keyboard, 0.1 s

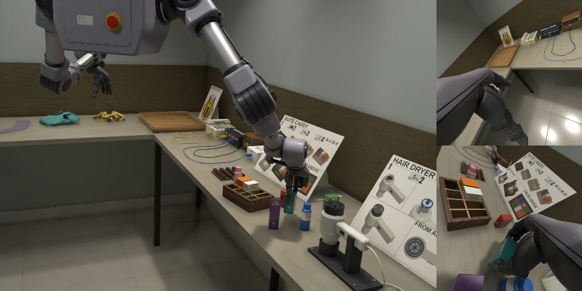R 286 567 1390, 0 100 0, 34 0 94, 45, tips 14 16 124, 23 76 125, 5 76 125, -12 42 56, -28 39 51. L -525 341 1970, 0 100 0, -31 0 -95, 96, tips 15 12 123, 26 -105 124, 5 -106 125, -16 -106 122, -40 -102 103. Base. Camera 668, 1 28 96, 100 -5 0

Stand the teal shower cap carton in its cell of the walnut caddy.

R> r9 x15
